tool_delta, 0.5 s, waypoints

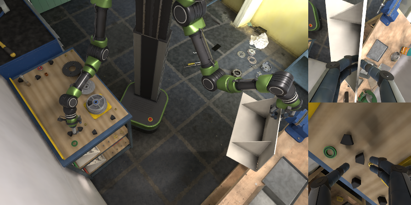R -399 1256 435, 0 100 0, -6 0 100, 47, tips 0 -33 145, 12 31 147, -12 31 146. L 645 832 367, 21 97 -9, 89 -23 -39, 0, tips 0 6 145, 12 -8 146, -12 -8 146. Base. Camera 2176, 6 89 45, 100 -7 0

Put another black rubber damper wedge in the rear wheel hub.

R499501521500500501490t500505500i500495500m500495500 L500500499t500479488i500519490m500523487 B500500500
